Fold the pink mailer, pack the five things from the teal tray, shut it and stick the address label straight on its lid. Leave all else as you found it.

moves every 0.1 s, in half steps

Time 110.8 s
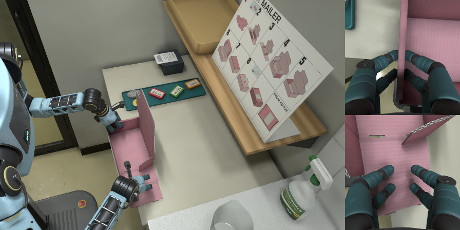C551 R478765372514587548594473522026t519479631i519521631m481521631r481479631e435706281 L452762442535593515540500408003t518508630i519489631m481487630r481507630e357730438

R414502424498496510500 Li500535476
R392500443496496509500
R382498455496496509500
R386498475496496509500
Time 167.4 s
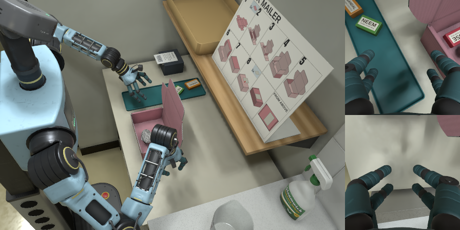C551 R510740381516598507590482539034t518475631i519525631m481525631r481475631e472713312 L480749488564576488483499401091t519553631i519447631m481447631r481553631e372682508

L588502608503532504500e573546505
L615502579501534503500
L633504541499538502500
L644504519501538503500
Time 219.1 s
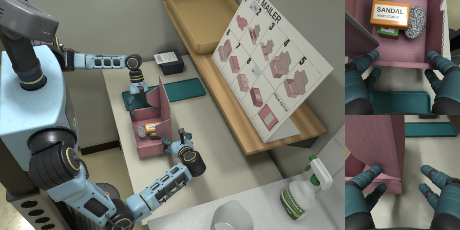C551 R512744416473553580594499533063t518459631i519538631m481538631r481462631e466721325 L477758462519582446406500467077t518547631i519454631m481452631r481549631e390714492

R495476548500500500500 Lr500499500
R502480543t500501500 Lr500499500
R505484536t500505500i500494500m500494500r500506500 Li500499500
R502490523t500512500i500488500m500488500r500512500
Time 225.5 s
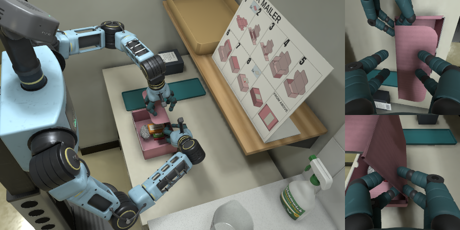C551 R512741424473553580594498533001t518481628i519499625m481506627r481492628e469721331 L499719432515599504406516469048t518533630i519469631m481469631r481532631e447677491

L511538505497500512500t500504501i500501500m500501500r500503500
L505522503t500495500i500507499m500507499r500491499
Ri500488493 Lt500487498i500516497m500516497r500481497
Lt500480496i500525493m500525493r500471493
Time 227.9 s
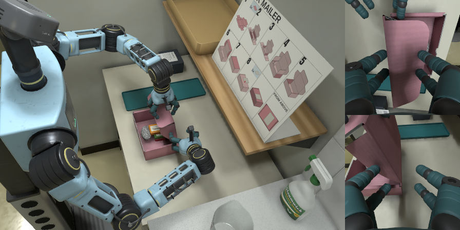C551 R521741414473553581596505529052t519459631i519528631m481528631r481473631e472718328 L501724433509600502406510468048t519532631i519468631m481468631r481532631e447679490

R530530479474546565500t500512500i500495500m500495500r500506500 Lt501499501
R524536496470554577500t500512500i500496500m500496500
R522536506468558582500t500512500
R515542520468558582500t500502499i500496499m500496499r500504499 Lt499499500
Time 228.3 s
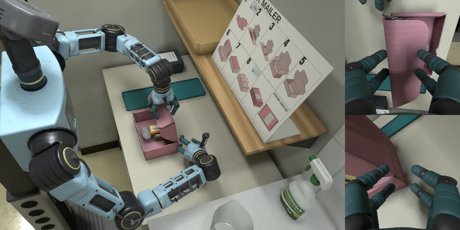C551 R526747412474554580588547497032t519473631i519522631m481522631r481479631e474717330 L501724433509600502406510468047t519532632i519468631m481468631r481531631e447679490

R508550535468560582500t500508497i500485495m500485495r500515495
R499556548469560580500t500503499i500497499m500496499r500504499 Lt499499499
R496556556471560579500t500511498i500488496m500488496r500512496
R488552563474552570500t500501501i500507502m500507502r500492502 Li500501500
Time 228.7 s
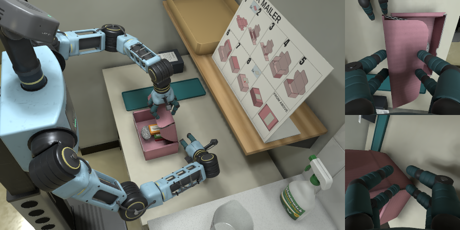C551 R528756419474556579550578461018t519479630i519514629m481513629r481487629e475716339 L501724433509600502406510468047t519531631i519468631m481468631r481531631e447679490

R482546571478542556500 L496502500
R471536579486526533500t500497502i500509503 L488508497
R463526580493514514500 L479518492501498498500
R461514559 L466532488i500502499
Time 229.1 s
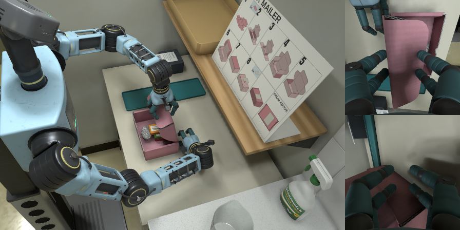C551 R524763432474557578520582447024t519479631i519520631m481519631r481480631e475715348 L500725433510600502406510468047t518531631i519468631m481468631r481531631e446680490

R463504531 L457544484502498496500m500501499
R475498510 L455552483502498490500
L457554484505498485500r500501501
R494498499 L462552487506500478500i500502500
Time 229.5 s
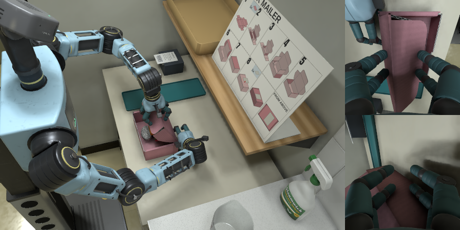C551 R519764436475557578520582446025t519479631i519520631m481520631r481480631e472717349 L493733430514599504407515467047t518531631i519469631m481468631r481531631e443684492

L468550489507500475500m500502500
L472548489508500473500r500499500
Rm500501501 L476542491509500471500
L483530494
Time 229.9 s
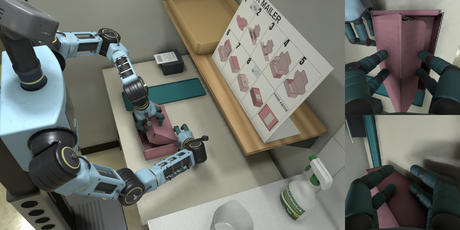C551 R519764436475557578520582446025t519479631i519520631m481520631r481480631e472717349 L489741429529595509410531468048t518533631i519469631m481469631r481533632e440688493

L491516496503500488500i500502501m500502501r500497500
Rr500499501 L496508498t500497501
Rm500499500 Lt500496500r500496499
Lr500495499
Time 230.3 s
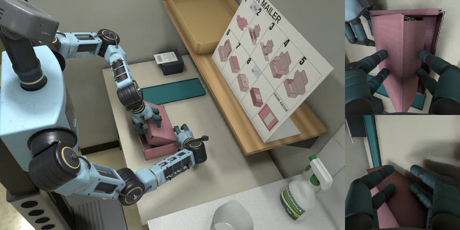C551 R519764436475557578520582446025t519479631i519520631m481522632r481479631e472717349 L488742429534593511412536469048t518533632i519469631m481469631r481533632e439689493

hold
Rm500499499 L499508497502500496500t500495499r500495499
L497518492502498490500
Rm500499499 L494526489504498486500
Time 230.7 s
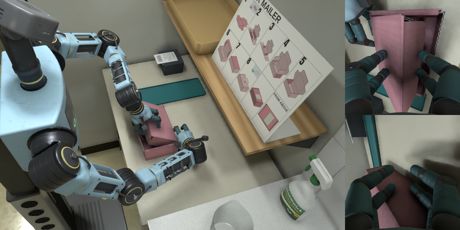C551 R519764436475557578520582447025t519479631i519520631m481521631r481479632e472717349 L487744428537592512413539469048t518532631i519468632m481468631r481532631e439690493

L493530488504498486500r500495500e502512492
Rm500499500 L493530488t501495500
Rr500500499 L492528489500498500500t501494499i500503499r500494499
L491524491494500513500m500503499r500494499
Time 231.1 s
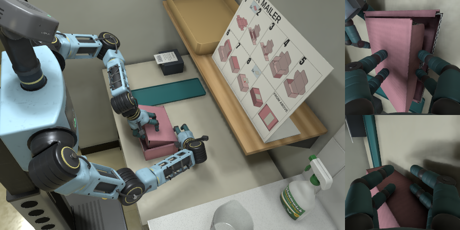C551 R519764436474557578520582446025t519479631i519520631m481521631r481479631e472717349 L486748427541590514415543468047t519531631i519468631m481468632r481531631e439692492

Rm500499500 L488518492489500528500
L487516494486500540500m500504499
Rr500499500 L487514494484500548500t500496500i500504500
L490514493483500550500t500497500
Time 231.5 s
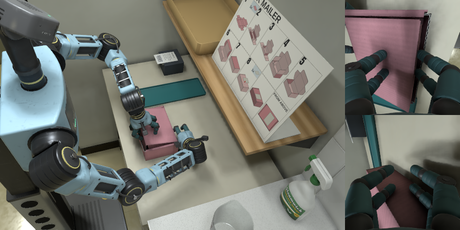C551 R519764436475557578520582446025t519479631i519520631m481520631r481479631e472717349 L484751426520598507408521466046t519530631i519467631m481468631r481529631e439693491

L492514494481500549500r500497500
L493512497484500539500m500504500r500499500
L495508497491500524500t499500500m500499500r500503500
Lt499503500
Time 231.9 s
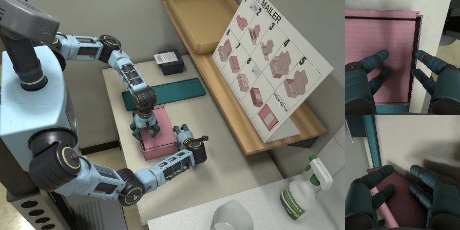C551 R519764436475557578520582446025t519479631i519520631m481520631r481479631e472717349 L482753425499600499406499465041t519527631i519470631m481471631r481528631e440693490

Rm500500501 Lm500497500
Lt500503500
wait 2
Li500501500
R501496498m500500499 L498496499
R518488500500498500500 L494478499503500495500i500500499
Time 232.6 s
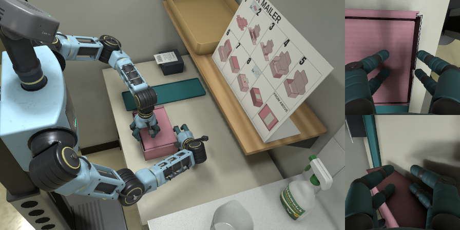C551 R519764436475557578520582446025t519479631i519520631m481520632r481479631e472717349 L482753425498600499406498465044t518531631i519471631m481469631r481530631e440693489

R537476496 L490456502503500488500i500499500e499478515
R543450483495498497500 L480446528506500483500i500498500
R539428465488498497500 L468450558507500481500
R520412448479500492500 L456460594508500479500
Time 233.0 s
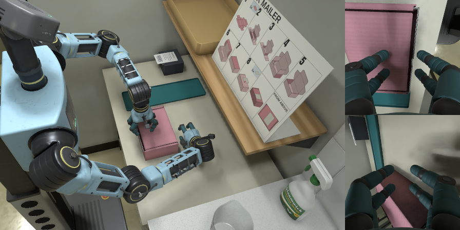C551 R526757434474559576521581445025t519479631i519520631m481520631r481479631e477713349 L480746429507600501406507465045t518531631i519470631m481469631r481530631e437689495

R499412437468500487500t500501500i500499500 L449468618508500479500t500495500i500505500m500504500r500496500
R464426432448502480500r500501500 L450476634508500477500i500505500
R434442429430502471500e507500439 L458482641508500477500m500504500
R412456428416502467500 L469488647510500478500t500496500i500505500m500504500r500496500
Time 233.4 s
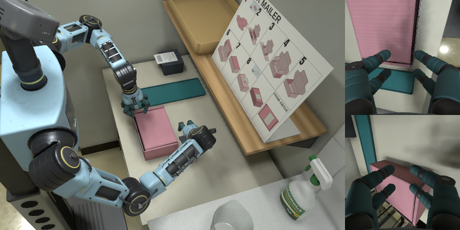C551 R523745422483580558528560425023t519480631i519520631m481520631r481479631e477715339 L472741450520598505408521466037t518526631i519474631m481472631r481527631e416682510

R408462428414502466500 L479492647510500478500t500497500m500504500r500496500
R418468435427502472500i500501500 L492498649510500478500r500497500
R434476447446502479500 L499502648508500477500t500492498i500513497m500513497r500487497
R459486465466502488500 L506506647508500477500t500497499i500504499m500504499r500496499
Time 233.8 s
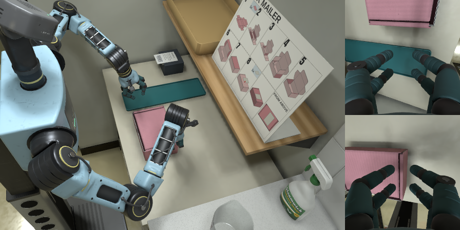C551 R509739411500598519534518408024t519480631i519520631m481520631r481480631e479713335 L471741476533594509412534467028t518522631i519478631m481477630r481523630e392672515

L509506646508500477500t500492498i500512497m500511497r500489497
L513508646511500476500t500504502i500494502m500496502r500505502
R497498496 L515510646509500476500m500495502
L518512645509500476500i500492502
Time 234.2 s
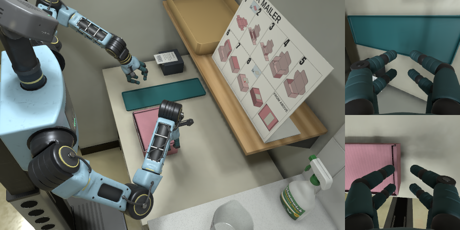C551 R507739408502599512534510406024t519480631i519520631m481520631r481480631e479713336 L473742501545588514417547469024t518521631i519481631m481481630r481519630e380664514

L520512646509500476500t500502500
L520512646509500476500
L520512646509500476500
L520512646508500479500
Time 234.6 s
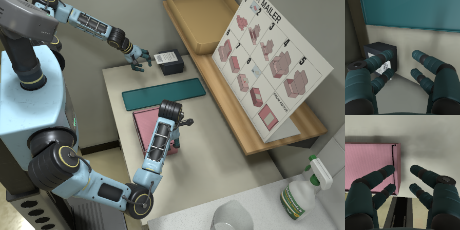C551 R507739409502599512534510407024t519480631i519520631m481520631r481480631e480713336 L477745527556581517424559472029t518523631i519477631m481477631r481523631e378663513

L519512637508500484500
L515506595
L507502550
hold
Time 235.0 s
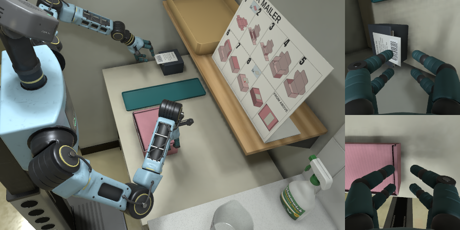C551 R507739409502599512534510407024t519480631i519520631m481520631r481480631e480713336 L480746545562576519428565474030t518523631i519477631m481477631r481523631e381666514

hold
hold
hold
hold
hold
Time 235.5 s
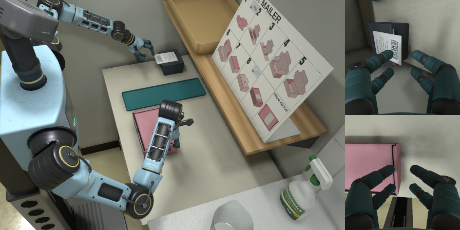C551 R507739409502599512534510407024t519480631i519520631m481520631r481480631e480713336 L480746546562576520429565474030t518523631i519477631m481477631r481523631e381666514

L501500494
L502498492
hold
L500498496
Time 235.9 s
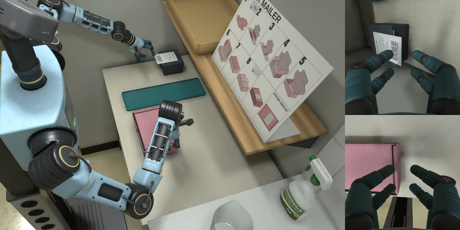C551 R507739409502599512534510407024t519480631i519520631m481520631r481480631e480713336 L480746545562576520429565474030t518523631i519477631m481477631r481523631e381666514

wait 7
Le501504498
Le501504498
Le501504498
Le503502499
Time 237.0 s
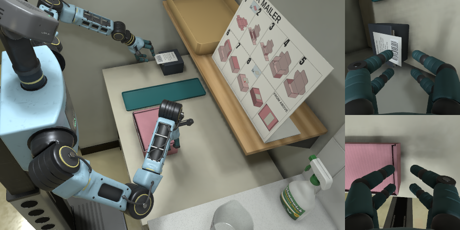C551 R507739409502599512534510407024t519480631i519520631m481520631r481480631e480713336 L480746545562576520429565474030t518523631i519477631m481477631r481523631e381667514

Le503502499
Le503504499
L500498496e503504499
Le503504499
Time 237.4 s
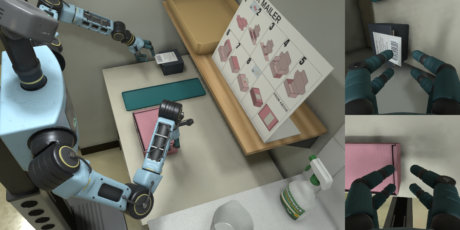C551 R507739409502599512534510407024t519480631i519520631m481520631r481480631e480713336 L480746545562576520429565474030t518523631i519477631m481477631r481523631e381667514

Le501504498
Le501504498
Le501504498
Re501498503 L498496499e493518497
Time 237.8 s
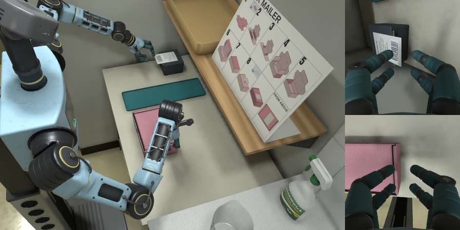C551 R507739409502599512534510407024t519480631i519520631m481520631r481480631e480713336 L481746545562576520429565474030t518523631i519477631m481477631r481523631e381667514

Le470582479
Le457692436
Le475784375
L457500535e501796339
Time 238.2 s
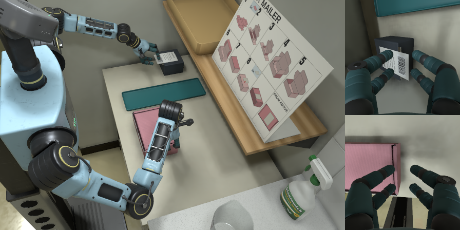C551 R507739408502599512534510406024t519480631i519520631m481520631r481480631e480713336 L489745538564575515428566479030t518523631i519477631m481477631r481523631e381685510

hold
L444518529498486504500
L484508506
hold
